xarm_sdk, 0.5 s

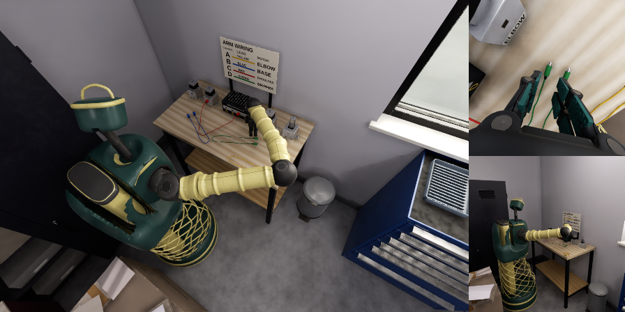R 681 -295 80, 0 0 -100, -89 -45 0, 32. Base. Camera -109 -789 1201, 42 37 -83, 56 -82 -8
arm.set_servo_cartesian([681.3, -295.4, 80.3, -180.0, -0.1, -63.4])
arm.set_gripper_position(242)
base.move(0.0, 0.0, 0.0)

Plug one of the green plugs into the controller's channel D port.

arm.set_servo_cartesian([683.8, -292.9, 56.6, -180.0, 0.0, -64.6])
